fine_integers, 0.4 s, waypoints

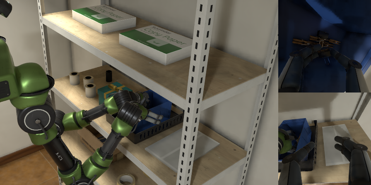R 591 -247 1130, 85 1 -53, 1 -100 -1, 52, tips 0 -35 146, 12 34 147, -12 34 147. L 686 -75 1010, 48 13 -87, 84 22 50, 24, tips 0 22 145, 12 -17 146, -12 -22 147. Camera -239 -1150 1933, 55 67 -49, 78 -62 3
59087,-24688,112998,-27413,-40,-15184,5226,0,-3533,14566,1152,3403,14688,-1152,3402,14688,68571,-7461,101035,16936,21901,5873,2423,0,2215,14512,1151,-1666,14569,-1152,-2171,14711

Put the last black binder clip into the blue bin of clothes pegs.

59085,-24675,113002,-27422,-48,-15190,4104,0,-2942,14570,1152,2903,14688,-1151,2902,14688,68573,-7415,101034,16937,21900,5875,2694,0,2426,14521,1152,-1866,14569,-1152,-2297,14715
